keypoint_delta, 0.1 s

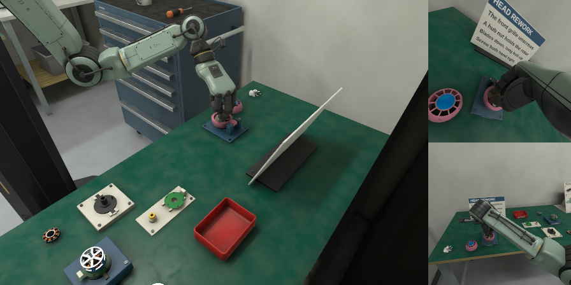R 29 509 736, -1 100 0, 57 0 -82, 2, tips 22 46 148, 31 66 150, 8 67 149, -13 48 73. Base. Camera 569, 0 66 75, 100 -1 0

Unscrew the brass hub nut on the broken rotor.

R499499498499500494502500508t500521492i497488495m500491496r500501497 B500500500
